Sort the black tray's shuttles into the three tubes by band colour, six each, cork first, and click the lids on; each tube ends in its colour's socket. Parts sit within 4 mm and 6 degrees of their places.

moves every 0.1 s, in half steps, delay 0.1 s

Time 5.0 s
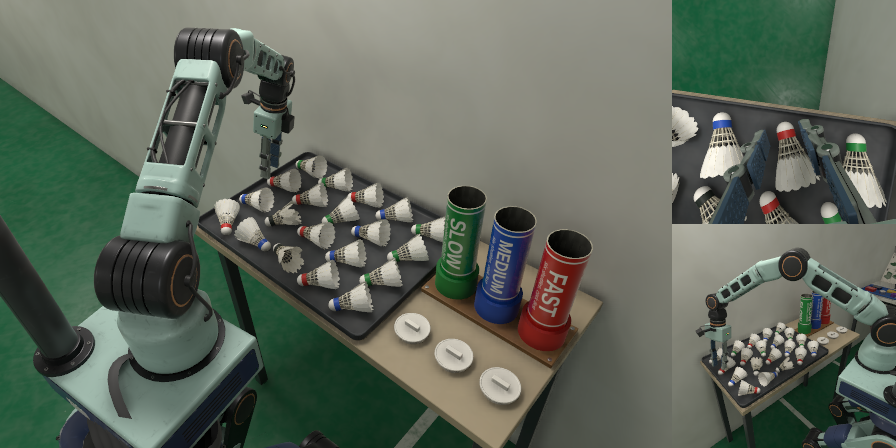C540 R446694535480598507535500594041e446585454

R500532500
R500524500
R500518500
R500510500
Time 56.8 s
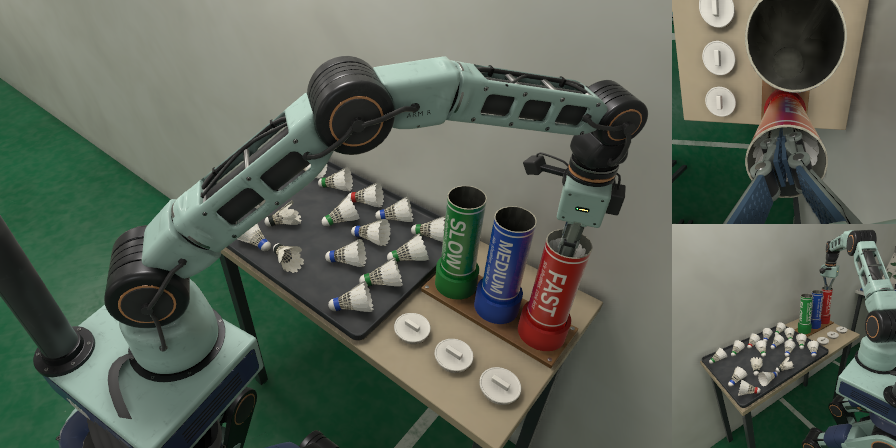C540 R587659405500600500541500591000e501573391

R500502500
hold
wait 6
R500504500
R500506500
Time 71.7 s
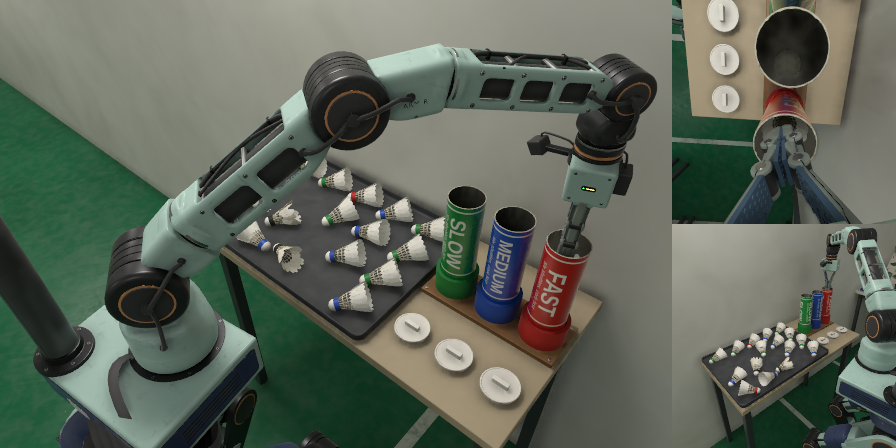C540 R586648405500600500541500591000e500572391

R500464500
R500470498
R500474498
R500478500
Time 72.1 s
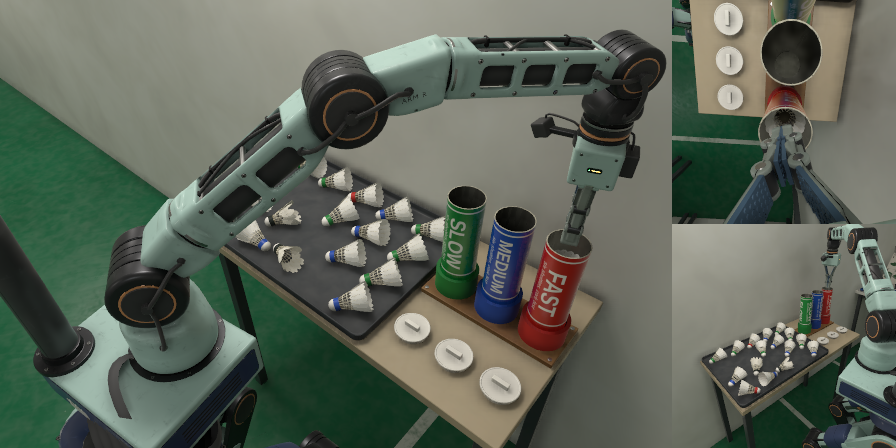C540 R587641405500600500541500591000e500571391

R500482502
R500486500
R500492500
R500494500
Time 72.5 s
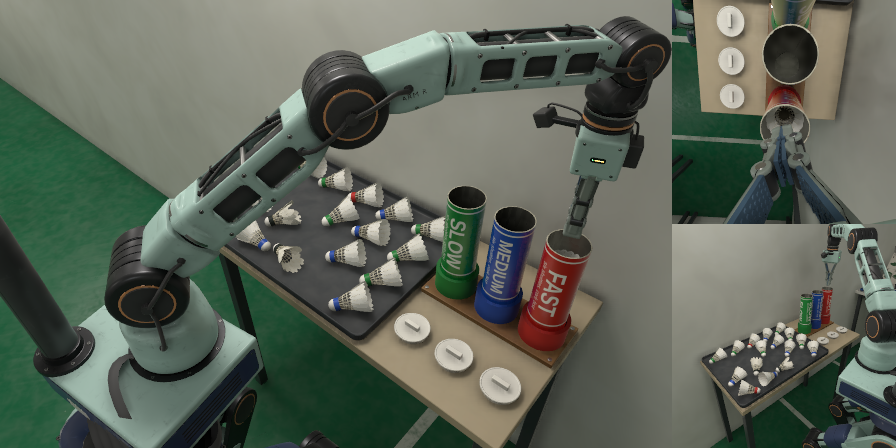C540 R586638405500600500541500591000e500571391

hold
hold
hold
R496496502
R492492503
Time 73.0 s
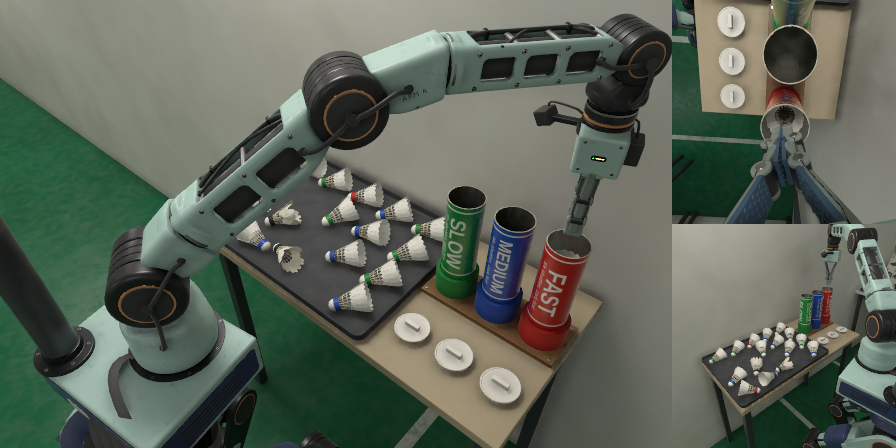C540 R586638405500600500541500591000e500571391

R481490508
R471492514
R458492521500496500500
R446494526500492500500
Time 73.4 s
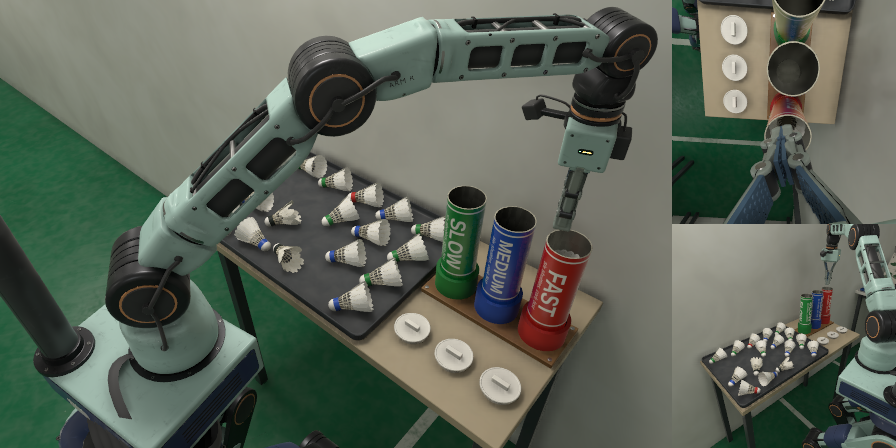C540 R580636408500600500540500592000e494565391

R433496534498484502500
R422498540498476502540
R418500541498470504500
R418502539496466504500
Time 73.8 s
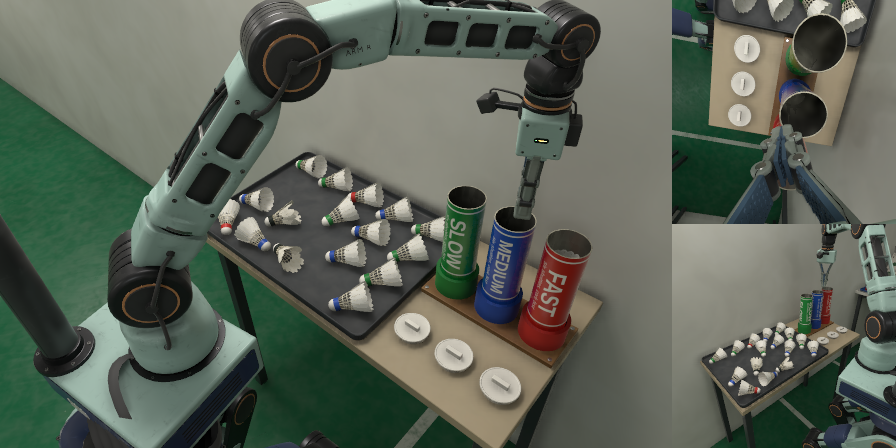C540 R564635416500600498525502597004e481554393

R425504538496464504500
R429504534498464504500
R433504531498464504500
R439504529496464504500
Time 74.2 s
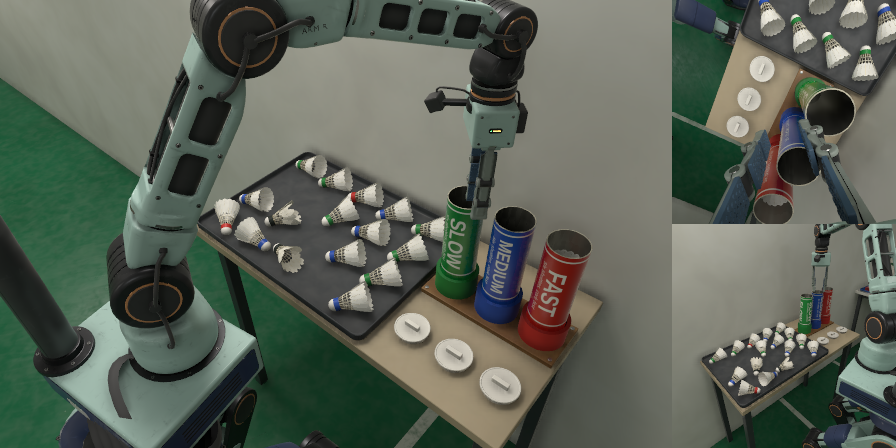C540 R549636424499600496497504600040e470548393

R441506529496464504500
R445506528498466504500
R448506526498466504500
R448506526496464504500
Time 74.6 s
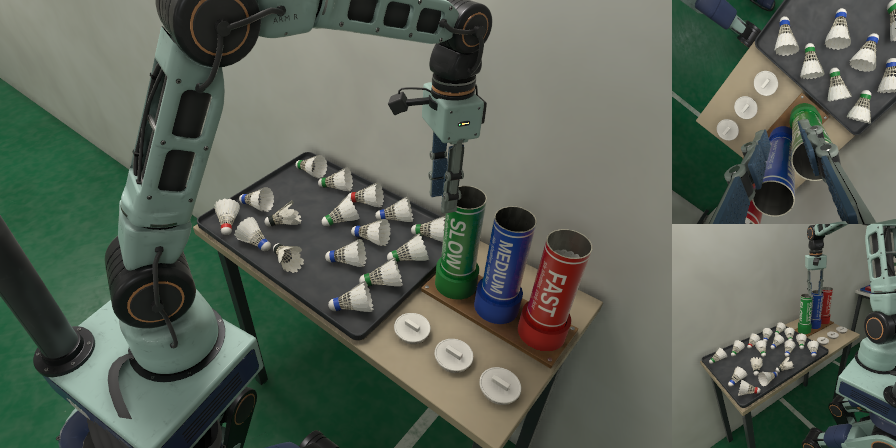C540 R536638430499600493471507595040e464545393

R448506526496464502500
R448506524498464502500
R450506524498464504500
R450508524496464504500
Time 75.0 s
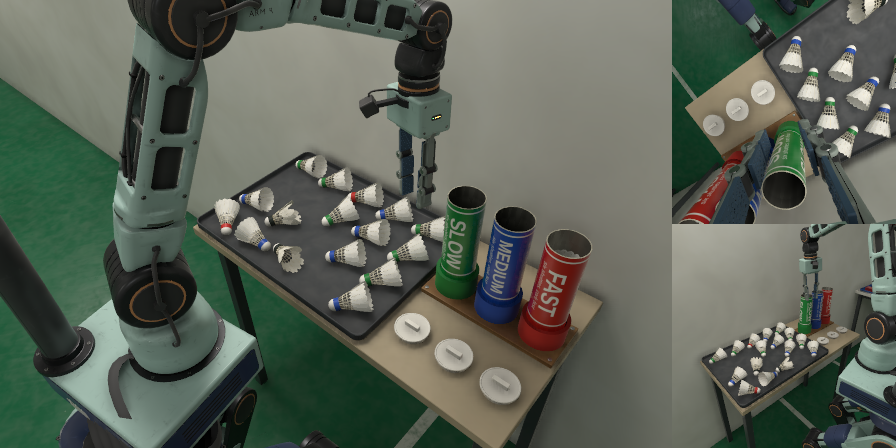C540 R525639435500599490446508584040e458542392

R450508524496464504500
R452506524498464504500
R454506524498464504500
R454508524496466502500
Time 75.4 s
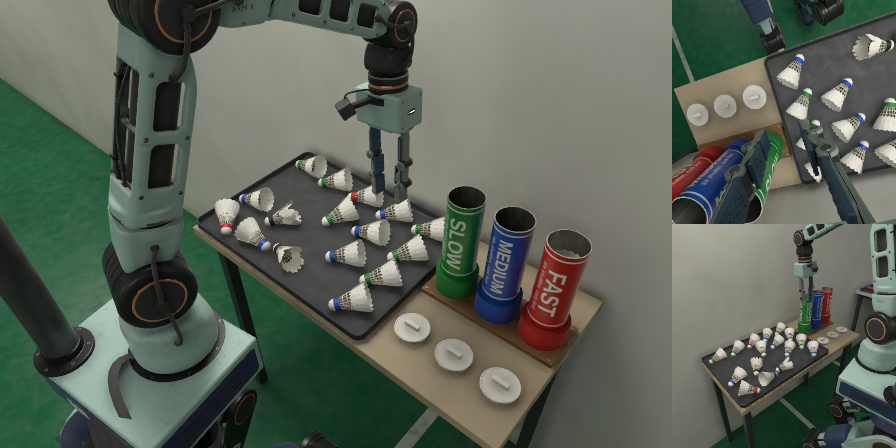C540 R515641440501599487425509566040e454541393

R452510524496466502500
R452510524498464504500
R454508522498464504500
R454510522498464504500
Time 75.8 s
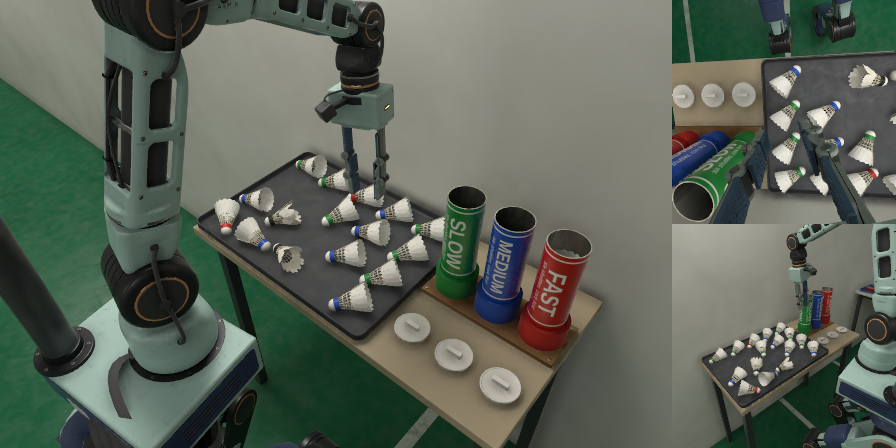C540 R504643445503599485410509543040e450540393

R454512524496464502500
R454512524496464502500
R452512526498464504500
R452512524498464504500
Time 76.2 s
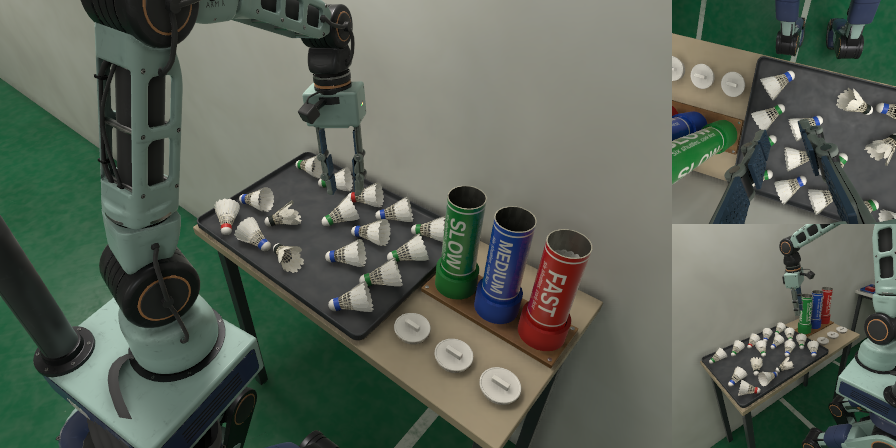C540 R494645450506598484402509517040e448540394

R452514524498466502500
R450516524498466502500
R450516524496464504500
R450518524496464504500
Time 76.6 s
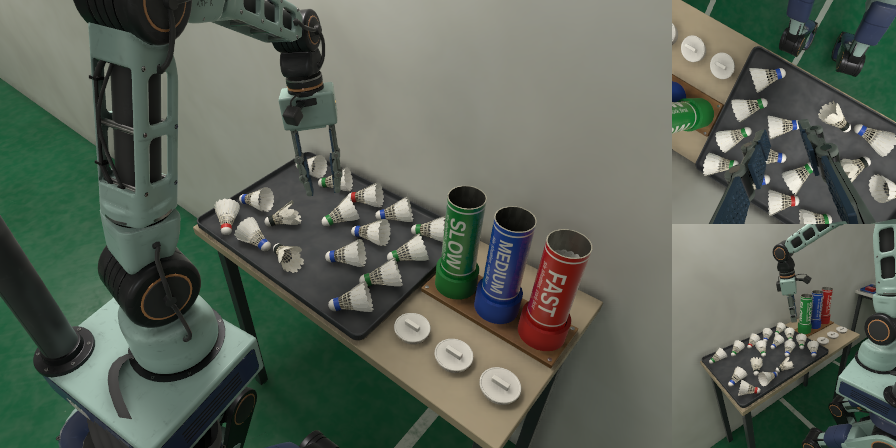C540 R483648456509598483401507490040e446540395

R446522526498464504500
R444522527498464502500e505504512
R444524527498464502500
R444528527498464504500
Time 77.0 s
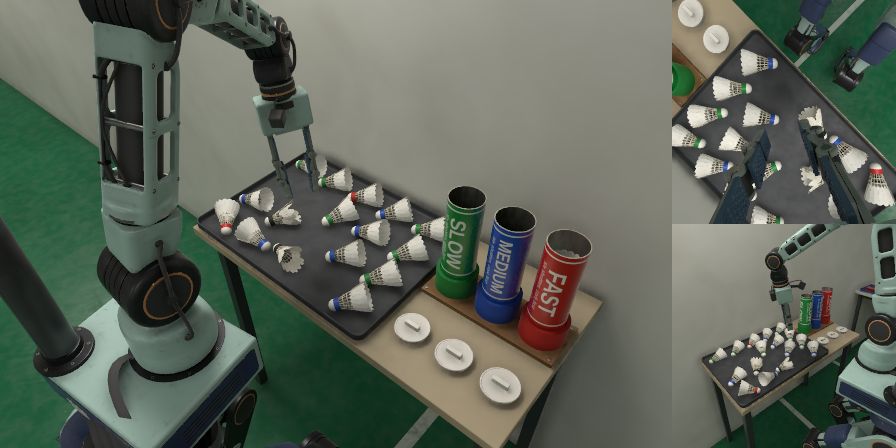C540 R471653461512598484407505463040e447541399

R441534529498464504500
R439540531498464502500
R439550531496466502500
R437560533498466504500
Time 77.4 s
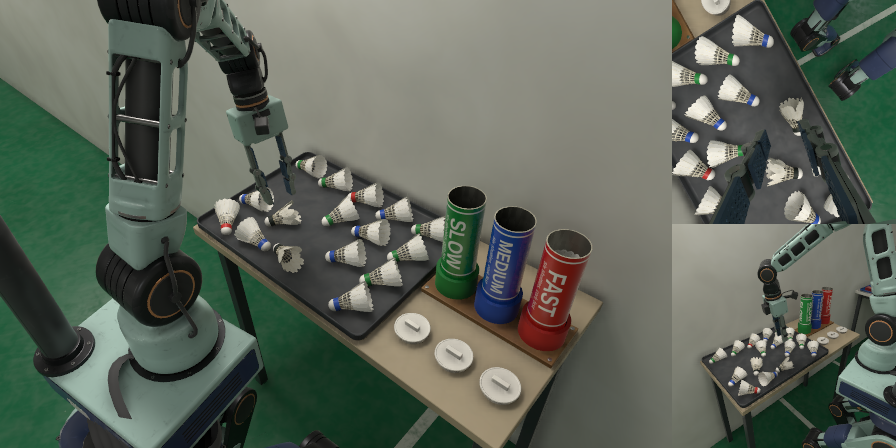C540 R458662468515598484420502440040e449544407

R445568530498470504500
R456572520500476502500
R471570514500486500500
R483560509
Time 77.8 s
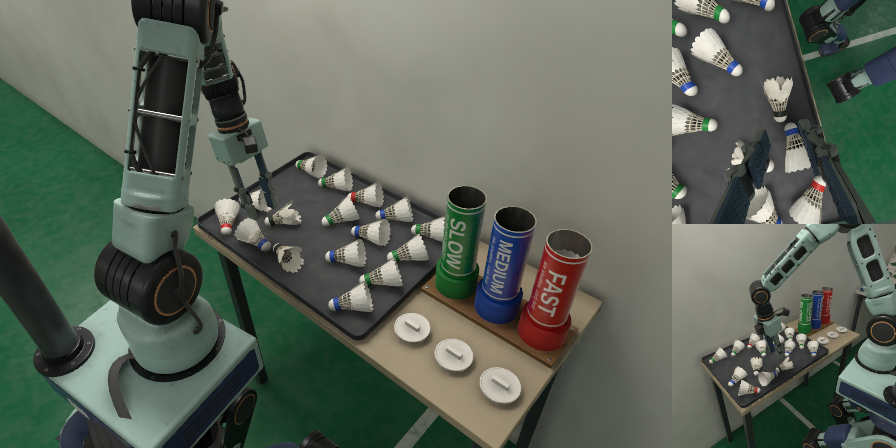C540 R449677472516598485432500427040e451550419

R492550505
R496538502
R500526498
R500516500
